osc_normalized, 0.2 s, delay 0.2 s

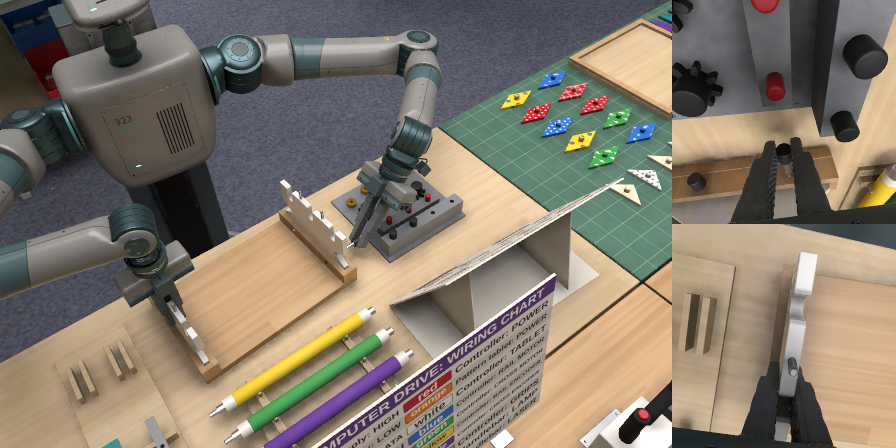R 521 -128 941, 0 -1 -100, -16 99 -1, 12. L 513 298 892, 9 -57 -82, 99 17 0, 16. Base. Camera 1225 -96 1902, -59 28 -76, 49 87 -6

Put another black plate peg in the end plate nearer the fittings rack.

[0.000, 0.000, 0.000, 0.000, 0.000, 0.000, 0.99, 0.000, -0.025, 0.000, 0.000, 0.000, 0.000, 1.00, 0.000, 0.000, 0.000]
